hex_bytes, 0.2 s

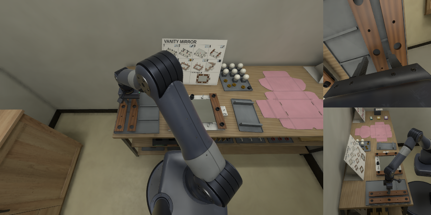R -179 648 440, 0 100 0, -100 0 0, 57. Base. Camera 1515, 0 85 53, 100 0 0

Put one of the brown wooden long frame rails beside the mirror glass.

7F87EF8C98017E57E4640800800800
